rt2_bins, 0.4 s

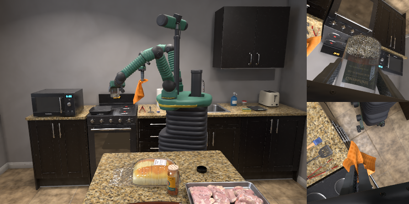R 438 -271 1321, 0 0 -100, 0 100 0, 6. L 508 286 1290, 54 -70 -48, 79 61 0, 74. Base. Camera -253 1947 1544, 25 -95 -20, -97 -25 -1

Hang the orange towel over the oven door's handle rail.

0 127 126 128 128 128 128 241 127 126 129 128 128 128 126 138 133 122
